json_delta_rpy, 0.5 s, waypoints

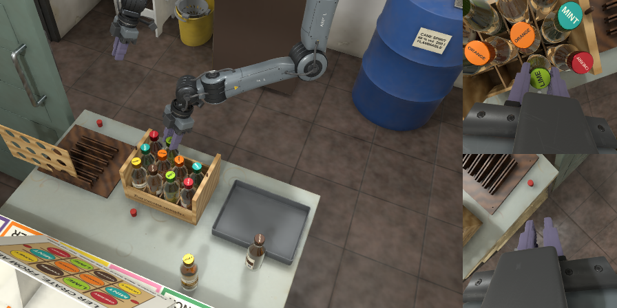R 407 -252 1125, 39 -8 -92, -21 -98 0, 15. L 467 104 1030, 34 -4 -94, -10 -100 1, 29. Base. Camera 968 822 2134, -45 -40 -80, -73 68 6

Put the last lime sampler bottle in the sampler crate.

{"right": {"position": {"x": -0.1, "y": 0.0, "z": -0.1}}, "left": {"position": {"x": 0.0, "y": 0.0, "z": -2.0}, "rotation": {"roll": -0.1, "pitch": 0.0, "yaw": 0.0}, "grip": 0.42}, "base": {"forward": 0.1, "left": 0.1, "turn_left": 0.0}}
